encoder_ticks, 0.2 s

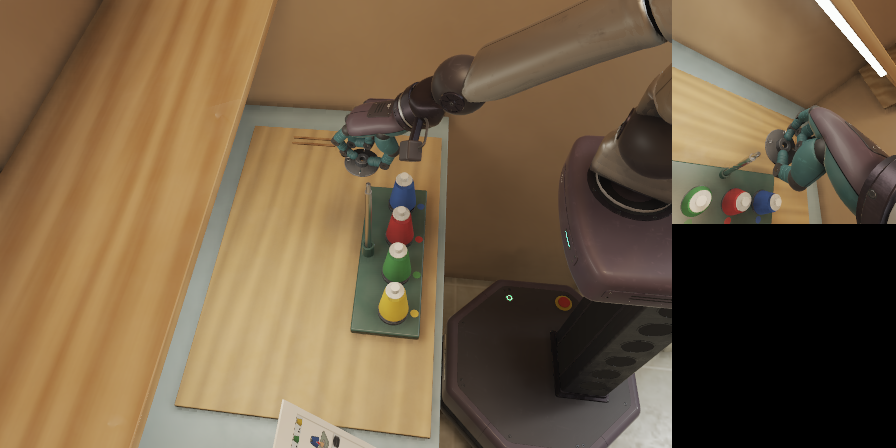R joints -64 17 -66 127 25 5 -3, 486 1 1061, 9 -2 -100, 96 -28 9, 7, tips 17 32 106, 18 64 107, 6 45 63, -10 43 56, -22 42 51. Torso joints 745. Base. Camera 419 578 1758, 11 -54 -83, -99 -13 -5
1323,2246,1299,3497,2328,2105,2016,7,17,32,106,18,64,107,6,45,63,-10,43,56,-22,42,51,745,0,0,2048

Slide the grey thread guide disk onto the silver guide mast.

1233,2252,1255,3517,2325,2099,2037,0,18,40,102,19,58,104,6,45,63,-10,43,56,-22,42,51,744,0,0,2048
